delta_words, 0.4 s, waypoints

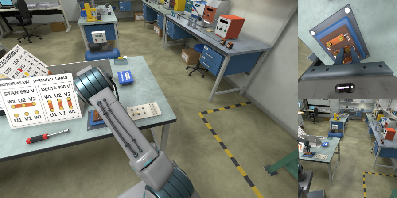R -303 649 615, 0 100 0, 13 0 99, 21. Base. Camera 722, 0 68 73, 100 0 0

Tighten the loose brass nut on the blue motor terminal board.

R left 1 away 1 ccw 44 B500500500
